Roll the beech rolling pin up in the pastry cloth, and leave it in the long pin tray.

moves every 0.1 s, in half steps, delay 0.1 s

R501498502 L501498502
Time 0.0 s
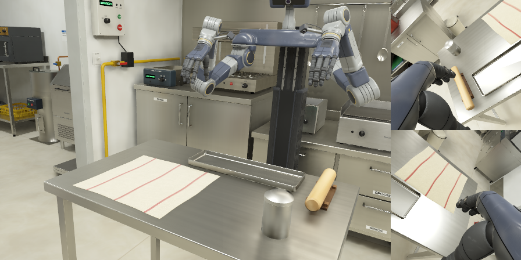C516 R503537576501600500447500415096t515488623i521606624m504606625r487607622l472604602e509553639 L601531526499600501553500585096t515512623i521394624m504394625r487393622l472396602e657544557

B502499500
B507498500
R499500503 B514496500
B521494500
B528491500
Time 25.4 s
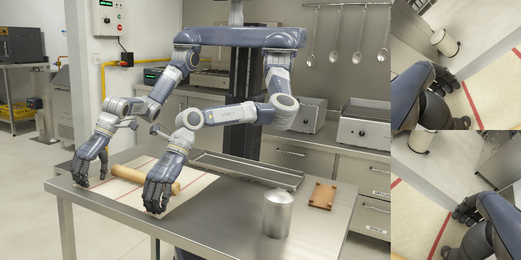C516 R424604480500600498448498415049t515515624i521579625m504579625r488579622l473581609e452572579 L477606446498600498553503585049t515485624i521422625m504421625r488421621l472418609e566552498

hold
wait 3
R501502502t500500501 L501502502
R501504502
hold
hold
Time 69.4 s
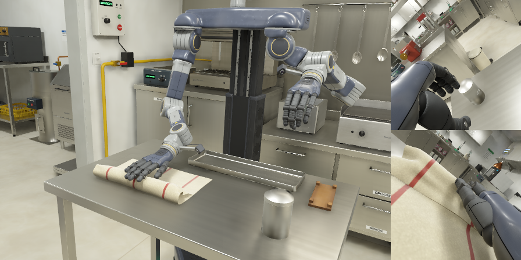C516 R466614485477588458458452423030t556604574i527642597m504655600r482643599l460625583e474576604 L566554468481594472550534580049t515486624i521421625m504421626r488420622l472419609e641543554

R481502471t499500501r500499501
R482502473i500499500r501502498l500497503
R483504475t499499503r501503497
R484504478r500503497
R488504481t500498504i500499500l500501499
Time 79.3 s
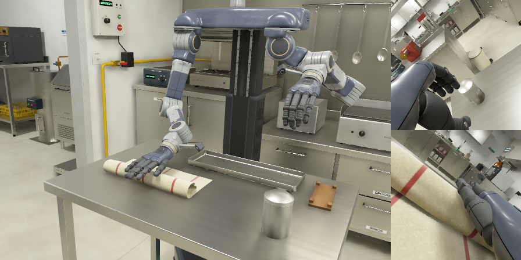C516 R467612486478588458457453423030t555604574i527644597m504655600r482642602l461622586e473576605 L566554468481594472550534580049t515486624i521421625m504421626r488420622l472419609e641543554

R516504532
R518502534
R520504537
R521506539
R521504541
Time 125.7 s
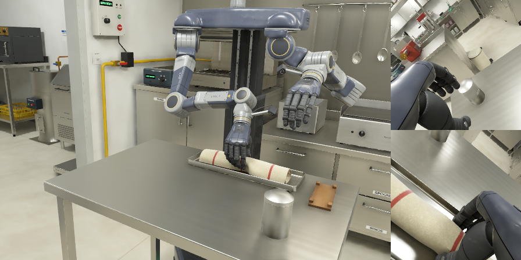C516 R542600510511599493462498408040t518501624i519558627m503555627r488552622l472555608e483567581 L566554468481594472550534580049t515486624i521421625m504421626r488420622l472419609e641543554

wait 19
R499502503
R499504503
hold
hold
hold
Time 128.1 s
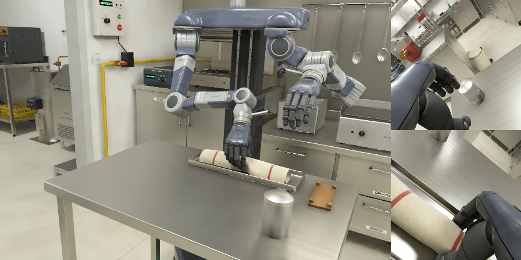C516 R542600510511599493462498408040t518501624i519558627m503555627r488551622l472555608e483567581 L566554468481594472550534580049t515486624i521421625m504421626r488420622l472419609e641543554

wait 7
Rt493498500i502505501m501505500r501505500l499507501
Rt493505502l498509502
Rt493504502m501505500r501505500l499509502
Rt496498500i500505500m500505499r500505500l500509501
Rt497492498i500505500m500505499r500505499l500507500
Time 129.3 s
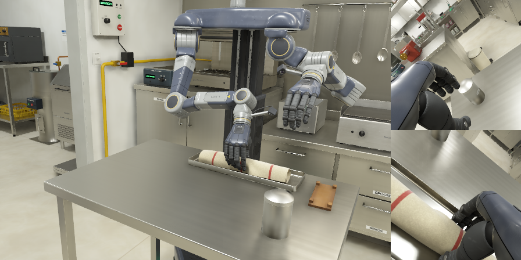C516 R542601510511599493462498408045t512502626i521563628m504560626r489557622l471565610e483567581 L566554468481594472550534580049t515486624i521421625m504421626r488420622l472419609e641543554

Rt498490498i500505500m500505499r500505499l501506499
Ri500505500m500505499r500505499l501506499
R499500503i500505500m500506500r499506500l501507499
Ri500505500m500507500r499507501
Ri500505499m500507500r499508501
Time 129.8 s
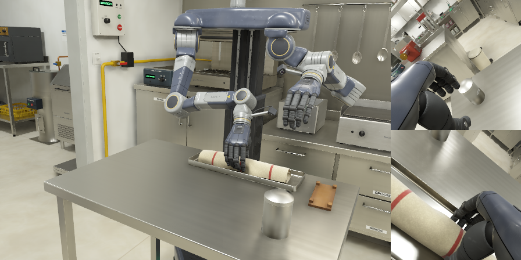C516 R542601510511599493462498408063t510492624i520571628m504569625r488565621l472576609e483567581 L566554468481594472550534580049t515486624i521421625m504421626r488420622l472419609e641543554

Ri500505499m500507500r500508501
Ri501505499m500506500r500507500
Ri501505499r500504500
R501492502i500502499
R501484502i500500499
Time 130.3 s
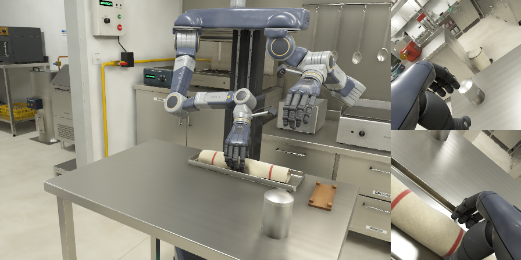C516 R542601510511599493462498408071t510492624i521578626m504578625r488576622l472577609e483568581 L566554468481594472550534580049t515486624i521421625m504421626r488420622l472419609e641543554

R499476503
R499472503
R499468503
R500464504
R498462505
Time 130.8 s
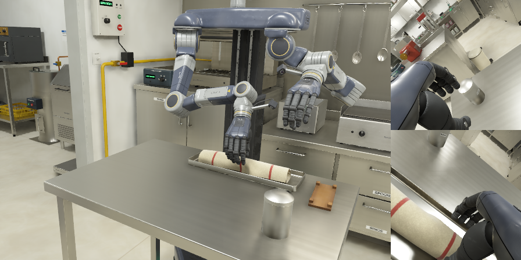C516 R542593510511599493462498408071t510492624i521577625m504578625r488576622l472577609e483566580 L566554468481594472550534580049t515486624i521421625m504421626r488420622l472419609e641543554

R499462503
R501476502
hold
hold
hold
R482490510499502503500t505504501i500520500m500520500r500520501l500521496
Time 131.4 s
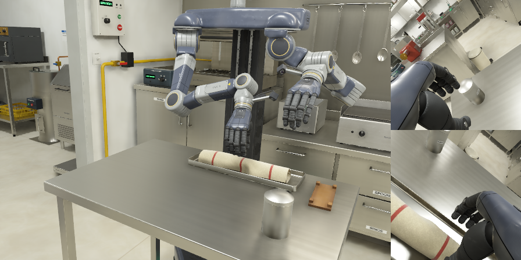C516 R542587510511599493462498408071t510492624i521577625m504578625r488576622l472577609e483565577 L566554468481594472550534580049t515486624i521421625m504421626r488420622l472419609e641543554

R463480515497504503500t505496500i500525500m500526501r500529500l499527493
R449476517497504503500t504495499i500521499m500524500r500522500l500522493e473506513
R441474520498504505500i500510498r500513498e468506516
R437472520498504505500i500504499r500506499
R433472521498504505500l501500500
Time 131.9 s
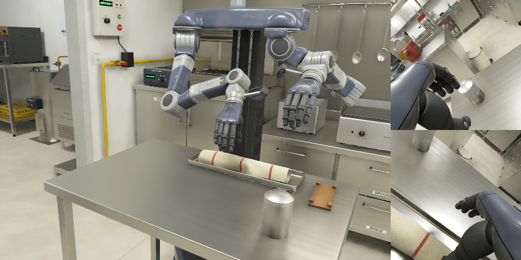C516 R531582513508599491459495409096t515488623i521602625m504605626r487603622l471604602e478566581 L566554468481594472550534580049t515486624i521421625m504421626r488420622l472419609e641543554

R428472524498504505500
R421470524498504505500
R416468526498504505500
R411468526498504505500l500501500e468508537
R412470523498504505500
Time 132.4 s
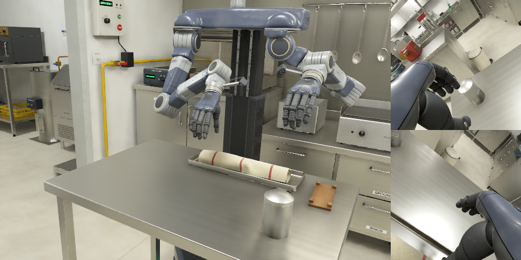C516 R510574519503599488456491411096t515488623i521606624m504606626r487607622l472604602e470570590 L566554468481594472550534580049t515486624i521421625m504421626r488420622l472419609e641543554

R414470523498504505500
R412472523498504505500
R410474524498504505500
R412474523498504505500
R418476521498504505500e482502529
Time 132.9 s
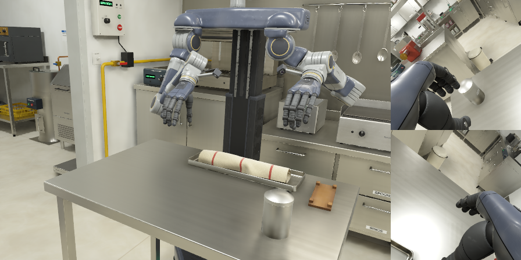C516 R485566525498599486453487413096t515488623i521606624m504606626r487607622l472603603e464573602 L566554468481594472550534580049t515486624i521421625m504421626r488420622l472419609e641543554

R422476520498504505500e480500526
R426476520496504506500e485498521
R434478519498506505500
R439482519498506505500
R446486516498504505500
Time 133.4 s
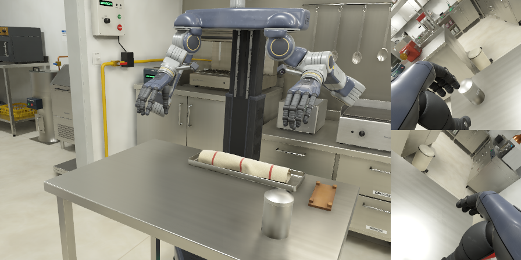C516 R464560529493598484450482415096t515488623i521606624m504606626r487607622l472603603e460573608 L566554468481594472550534580049t515486624i521421625m504421626r488420622l472419609e641543554

R456488514497504503500
R473492509497502503500
hold
hold
hold
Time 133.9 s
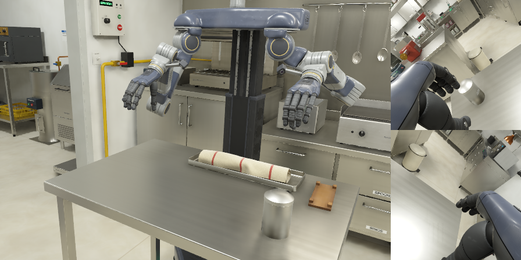C516 R454557532490598482449479416096t515488623i521606624m504606626r487607622l472603603e459573612 L566554468481594472550534580049t515486624i521421625m504421626r488420622l472419609e641543554

hold
hold
hold
hold
hold
